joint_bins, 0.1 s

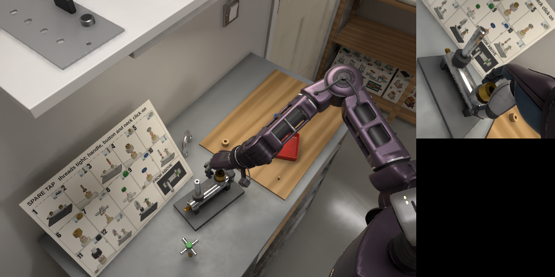R joints 110 35 -120 117 -124 54 -99, 501 -58 89, 0 0 -100, 96 27 0, 47, tips 13 10 104, 20 70 105, 6 69 106, -8 34 51, -18 33 46. Torso joints 692. Base. Camera 193 365 965, 39 -47 -79, -78 -63 -1

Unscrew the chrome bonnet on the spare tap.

133 114 123 125 137 146 166 141 128 129 128 128 128 128 128 128 128 128 128 129 128 128 128 128 128 128 128
